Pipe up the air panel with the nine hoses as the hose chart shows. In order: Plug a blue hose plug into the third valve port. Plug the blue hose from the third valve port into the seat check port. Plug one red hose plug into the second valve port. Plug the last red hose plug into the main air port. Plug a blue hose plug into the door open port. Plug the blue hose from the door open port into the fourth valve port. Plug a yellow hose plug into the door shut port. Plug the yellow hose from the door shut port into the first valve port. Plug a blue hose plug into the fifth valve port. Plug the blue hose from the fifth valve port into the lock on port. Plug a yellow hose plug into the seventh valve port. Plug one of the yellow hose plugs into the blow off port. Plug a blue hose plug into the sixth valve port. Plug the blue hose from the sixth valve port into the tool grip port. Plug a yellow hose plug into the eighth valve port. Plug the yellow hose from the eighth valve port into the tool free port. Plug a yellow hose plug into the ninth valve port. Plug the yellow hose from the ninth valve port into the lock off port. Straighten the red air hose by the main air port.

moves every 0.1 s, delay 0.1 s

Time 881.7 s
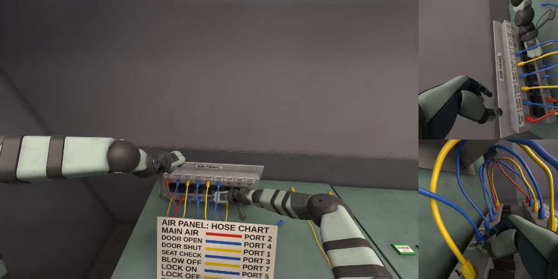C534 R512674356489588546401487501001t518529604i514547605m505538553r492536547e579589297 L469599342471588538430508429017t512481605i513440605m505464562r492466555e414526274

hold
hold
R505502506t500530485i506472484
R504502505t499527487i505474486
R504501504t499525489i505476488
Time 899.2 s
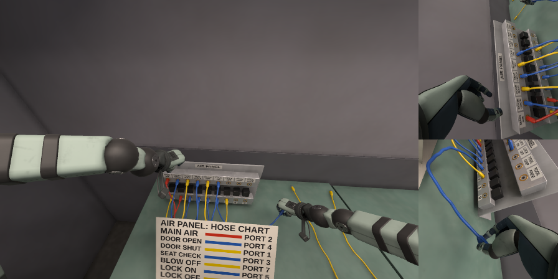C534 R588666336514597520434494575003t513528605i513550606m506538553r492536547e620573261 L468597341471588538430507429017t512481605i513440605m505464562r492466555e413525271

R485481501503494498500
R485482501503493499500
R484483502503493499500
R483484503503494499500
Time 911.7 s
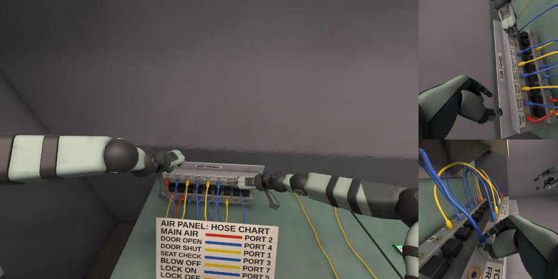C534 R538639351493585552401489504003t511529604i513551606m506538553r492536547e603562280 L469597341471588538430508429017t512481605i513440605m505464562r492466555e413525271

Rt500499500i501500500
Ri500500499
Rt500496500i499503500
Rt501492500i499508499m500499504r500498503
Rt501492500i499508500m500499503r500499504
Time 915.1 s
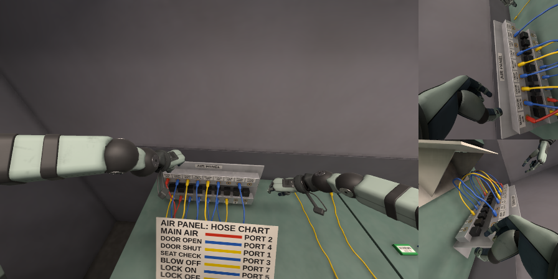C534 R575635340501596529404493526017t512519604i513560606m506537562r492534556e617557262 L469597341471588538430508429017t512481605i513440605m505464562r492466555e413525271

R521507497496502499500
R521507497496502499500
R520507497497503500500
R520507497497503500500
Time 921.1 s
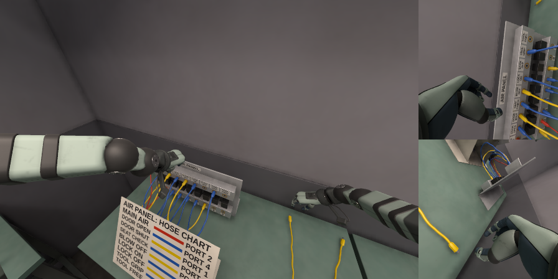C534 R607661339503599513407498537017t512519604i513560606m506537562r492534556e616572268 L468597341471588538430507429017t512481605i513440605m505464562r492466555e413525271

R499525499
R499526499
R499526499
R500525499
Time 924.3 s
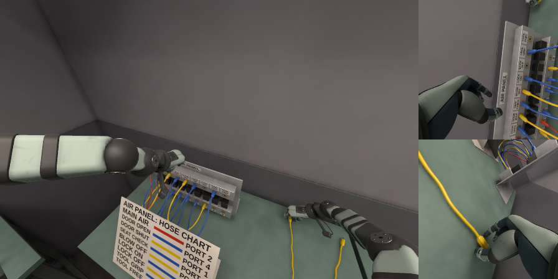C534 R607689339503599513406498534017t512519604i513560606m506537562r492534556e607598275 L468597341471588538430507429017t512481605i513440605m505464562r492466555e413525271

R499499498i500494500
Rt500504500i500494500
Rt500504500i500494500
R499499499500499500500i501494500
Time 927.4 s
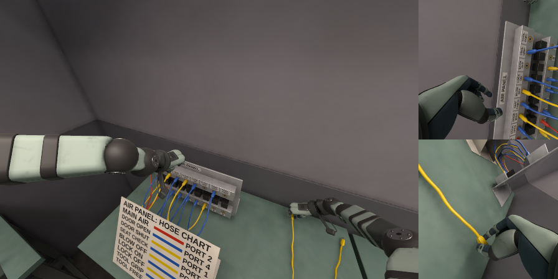C534 R607680339503599514406498533004t513526604i513548605m506538553r492536547e611589274 L468597341471588538430507429017t512481605i513440605m505464562r492466555e413525271

R499467498508501498500e515473482
R499467497509500498500
R499466498509500498500
R500466498509501498500
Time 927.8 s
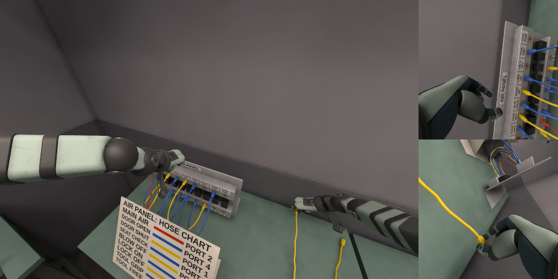C534 R607666339506597524406497534004t513526604i513548605m506538553r492536547e617576267 L468597341471588538430507429017t512481605i513440605m505464562r492466555e413525271

R500468498509501497500
R500468498509501497500
R500467499510501498500
R500467499510500498500
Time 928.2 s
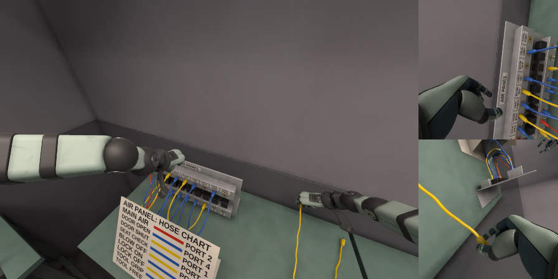C534 R607653339510593537406496534004t513526604i513548605m506538553r492536547e621567258 L468597341471588538430507429017t512481605i513440605m505464562r492466555e413525271

R500468499509500497500e508494478
R500468499509501497500
R500468498510501498500
R500468498510501498500
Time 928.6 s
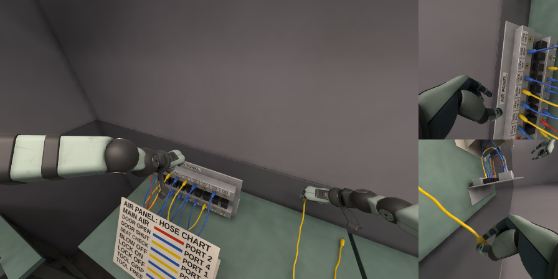C534 R608639340513585551406494535004t513526604i513548605m506538553r492536547e626565245 L468598342471588538430507429017t512481605i513440605m505464562r492466555e413525272

R500468498509501497500
R500467499508501497500
R501467499506500498500
R501467500505500499500
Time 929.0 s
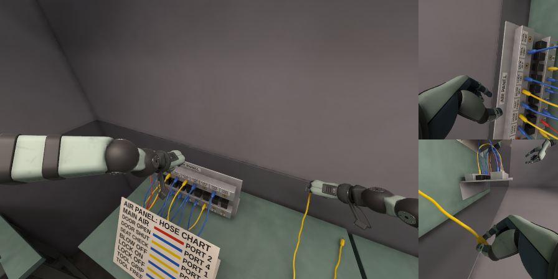C534 R609627340517578560407493535004t513526604i513548605m506538553r492536547e627565238 L468598342471588538430507429017t512481605i513440605m505464562r492466555e413525272

R501468500505500499500
R501468499505501499500
R502467499505501499500
R502467500505500498500
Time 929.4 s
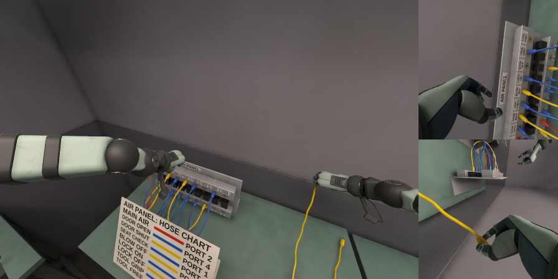C534 R610612340518573566407492535004t513526604i513548605m506538553r492536547e628565232 L468598342471588538430507429017t512481605i513440605m505464562r492466555e413525272

R501467500505500498500e500502496
R501467500505501499500
R501468500505501499500e501505499
R502467501505500498500t502511497
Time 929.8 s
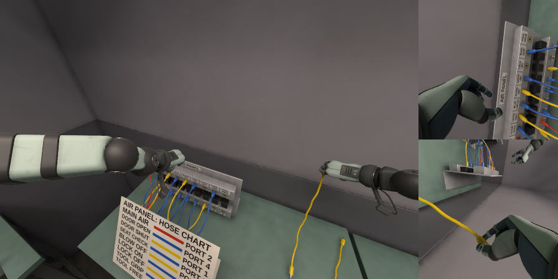C534 R611599341520568571407491535004t513526604i513548605m506538553r492536547e628565231 L468597342471588538430507429017t512481605i513440605m505464562r492466555e413525271

R502469500505500499500e500501502
R502467500505501499500
R502469500505501499500
R501471500505500498500
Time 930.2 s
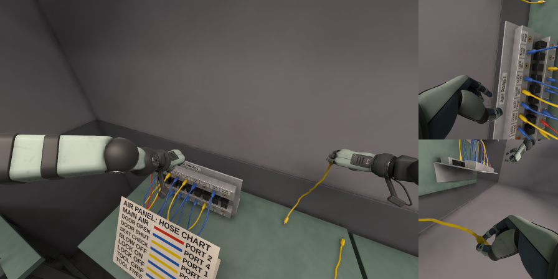C534 R612586342521562575407490535004t513526604i513548605m506538553r492536547e628566231 L468597342471588538430507429017t512481605i513440605m505464562r492466555e413525271

R501476500504500499500
R501483500e499497503
R500488500502501499500
R499493499
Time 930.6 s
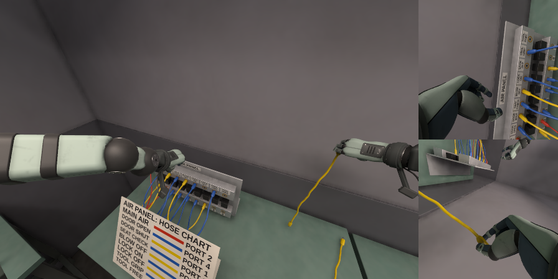C534 R613575342522558579407489534004t514526604i513548605m506538553r492536547e628563231 L468597342471588538430507429017t512481605i513440605m505464562r492466555e413525271

hold
hold
hold
hold
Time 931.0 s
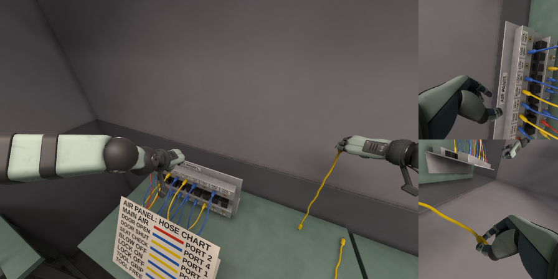C534 R614573342523556579407490535004t514526604i513548605m506538553r492536547e628563231 L468596342471588538430507429017t512481605i513440605m505464562r492466555e413525271

hold
B500501499
B498507493
B495519482
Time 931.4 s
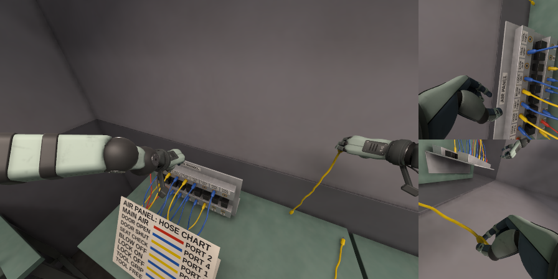C534 R614573342523556579407490535004t514526604i513548605m506538553r492536547e628563231 L468596342471588538430507429017t512481605i513440605m505464562r492466555e413525271

B491533469
B488545458
B486554450
B485559446
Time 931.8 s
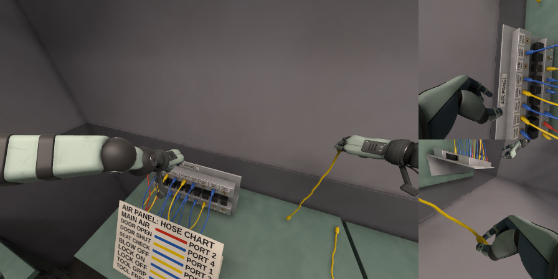C534 R612574342523557579407489535004t514526604i513548605m506538553r492536547e625563231 L467596341471588538430507429017t512481605i513440605m505464562r492466555e409525270

B485561444
B486558446
B488553450
B490544458
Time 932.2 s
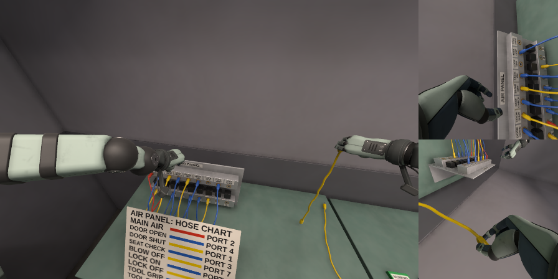C534 R614573343524556579407490535004t514526604i513548605m506538553r492536547e629563232 L469596342472588538430508429017t512481605i513440605m505464562r492466555e414525272

B492532469
B495518482
hold
hold
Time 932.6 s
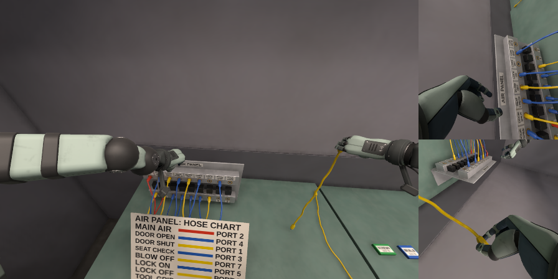C534 R614573343524556579407490535004t514526604i513548605m506538553r492536547e630563232 L469597342472588538430508429017t512481605i513440605m505464562r492466555e415525272

hold
hold
R496497497500499500500
hold
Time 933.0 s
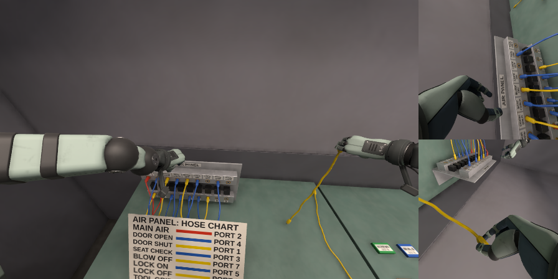C534 R613574343523557579407489535004t514526604i513548605m506538553r492536547e627563231 L468596342471588538430507429017t512481605i513440605m505464562r492466555e412525271

hold
hold
Rt500511497i501492498
hold
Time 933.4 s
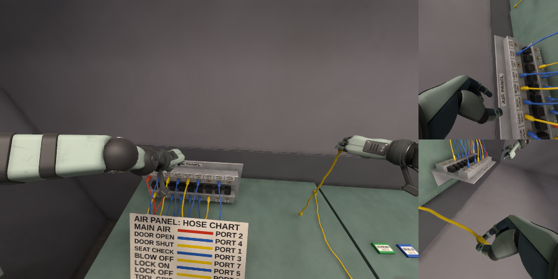C534 R614573342523557579407490534004t514526604i513548605m506538553r492536547e628563231 L469596342471588538430508429017t512481605i513440605m505464562r492466555e413525271

hold
Ri502490497
hold
hold
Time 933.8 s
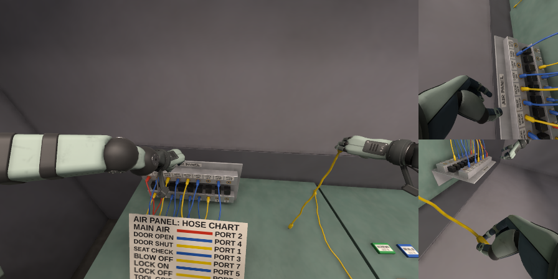C534 R614573342523557579407489534003t513527604i513549606m506538553r492536547e628563231 L468596342471588538430507429017t512481605i513440605m505464562r492466555e413525271

hold
hold
hold
hold
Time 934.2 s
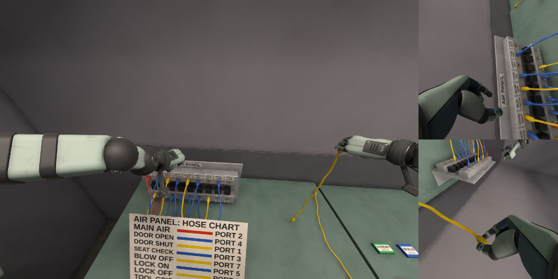C534 R614573342523557579407489534003t513527604i514549606m506538553r492536547e628563231 L468596342471588538430507429017t512481605i513440605m505464562r492466555e413525271

hold
hold
hold
hold
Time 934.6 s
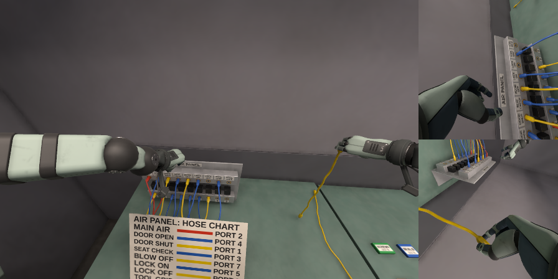C534 R614573342523557579407489534003t513527604i514549606m506538553r492536547e628563231 L468596342471588538430507429017t512481605i513440605m505464562r492466555e413525271

hold
hold
hold
hold
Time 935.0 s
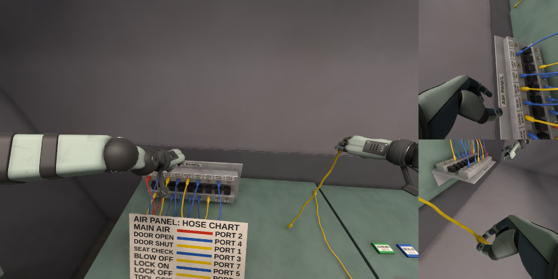C534 R614573342523557579407489534003t513527604i514549606m506538553r492536547e628563231 L468596342471588538430507429017t512481605i513440605m505464562r492466555e413525271

hold
hold
hold
hold
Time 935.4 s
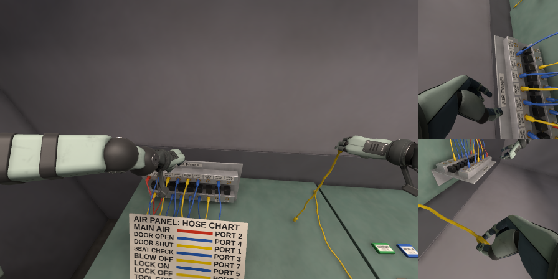C534 R614573342523557579407489534003t513527604i514549606m506538553r492536547e628563231 L468596342471588538430507429017t512481605i513440605m505464562r492466555e413525271

hold
hold
hold
hold
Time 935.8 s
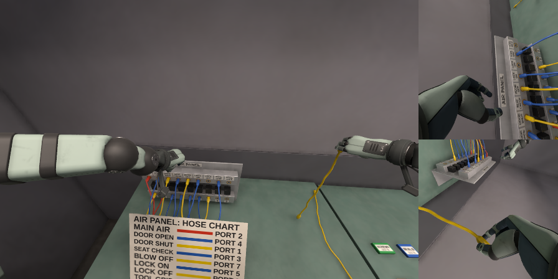C534 R614573342523557579407489534003t513527604i514549606m506538553r492536547e628563231 L468596342471588538430507429017t512481605i513440605m505464562r492466555e413525271

Rt502510497i501490496
hold
hold
hold
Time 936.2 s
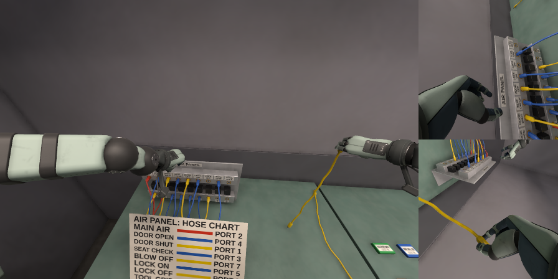C534 R614573342523557579407489534003t514527604i513549605m506538553r492536547e628563231 L468596342471588538430507429017t512481605i513440605m505464562r492466555e413525271

hold
hold
hold
hold
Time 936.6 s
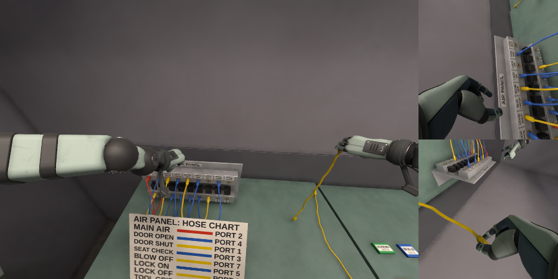C534 R614573342523557579407489534003t514527604i513549605m506538553r492536547e628563231 L468596342471588538430507429017t512481605i513440605m505464562r492466555e413525271

hold
hold
hold
hold
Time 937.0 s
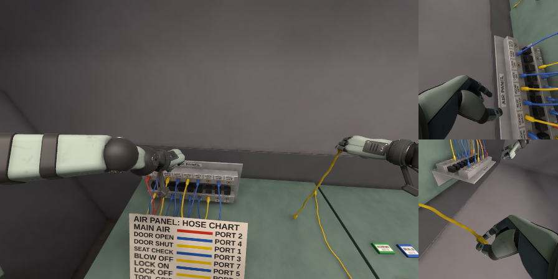C534 R614573342523557579407489534003t514527604i513549605m506538553r492536547e628563231 L468596342471588538430507429017t512481605i513440605m505464562r492466555e413525271

hold
hold
hold
hold
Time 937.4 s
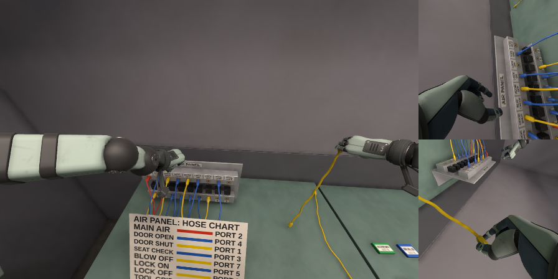C534 R614573342523557579407489534003t514527604i513549605m506538553r492536547e628563231 L468596342471588538430507429017t512481605i513440605m505464562r492466555e413525271

hold
R495499499
R492499499
R487499498500499500500
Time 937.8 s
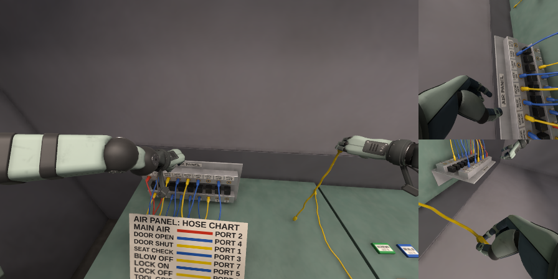C534 R613574342523557579407489534003t514527604i513549605m506538553r492536547e628563231 L468596342471588538430507429017t512481605i513440605m505464562r492466555e413525271

R483499498499499501500
R479499499499498501500
R476500500
R474501500499498500500
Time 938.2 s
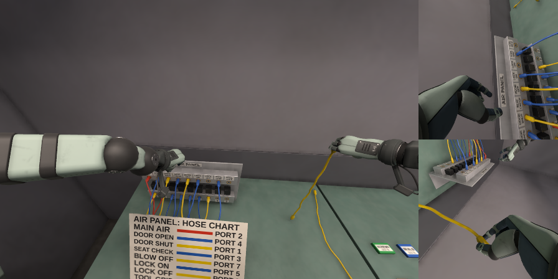C534 R606574342520558579406489532003t514527604i513549605m506538553r492536547e627562232 L468596342471588538430507429017t512481605i513440605m505464562r492466555e413525271

R475502500499498501500t500510497
R476502499499498501500
R476502499499498501500
R476502499499498501500
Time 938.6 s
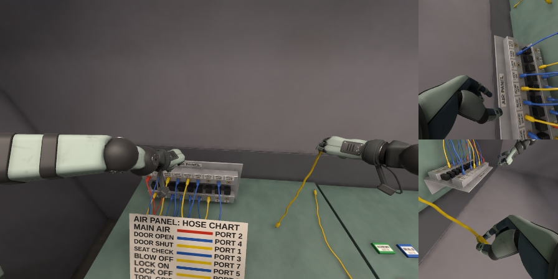C534 R596575343518559578405489530003t514527604i513549605m506538553r492536547e627560234 L468596342471588538430507429017t512481605i513440605m505464562r492466555e413525271

R477503499499498501500
R477504500499498500500
R477504500499498501500
R478504500498498501500
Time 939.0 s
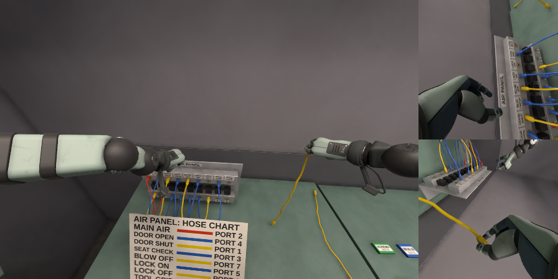C534 R586577343515561578405488528003t513527604i513549605m506538553r492536547e626558236 L468596342471588538430507429017t512481605i513440605m505464562r492466555e413525271

R478505499498497501500
R478506500498497501500
R478508500498497501500
R479509500497497501500
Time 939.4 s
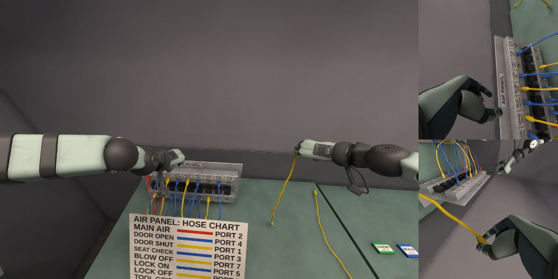C534 R578579343512563577404487525003t513527604i513549605m506538553r492536547e625555238 L469596342471588538430507429017t512481605i513440605m505464562r492466555e413525271

R479511499497497501500
R478512499497497501500
R478513500497497501500
R479513500498498501500
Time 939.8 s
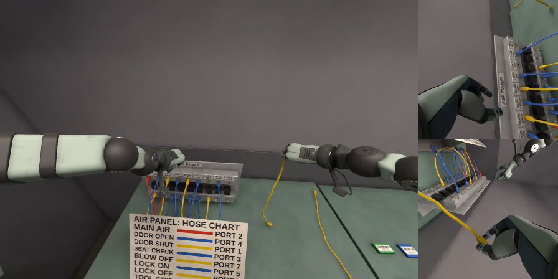C534 R568585343507567574403487521003t513527604i513549605m506538553r492536547e623552244 L469596342471588538430507429017t512481605i513440605m505464562r492466555e413525271

R480513499498498501500
R481515499497497501500
R482515500497497501500
R482515500498497501500
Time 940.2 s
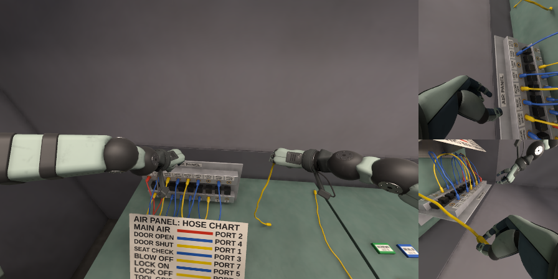C534 R561590344504570572403487519003t513527604i513549605m506538553r492536547e621551247 L469596342471588538430507429017t512481605i513440605m505464562r492466555e413525271

R483515500498497501500e495502515
R484515500497497501500
R485515500496498501500
R485515499496498501500
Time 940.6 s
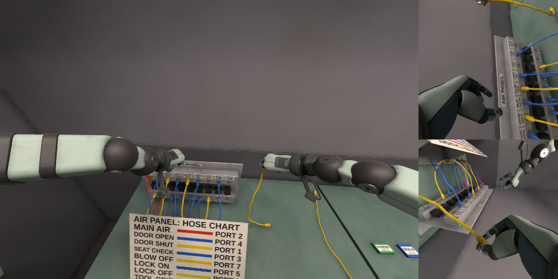C534 R554597344500572569402486515003t513527604i513549605m506538553r492536547e619552253 L469596341471588538430508429017t512481605i513440605m505464562r492466555e413525271

R485517499495497500500
R486518499495497500500
R486517500496498501500
R491511499497499501500
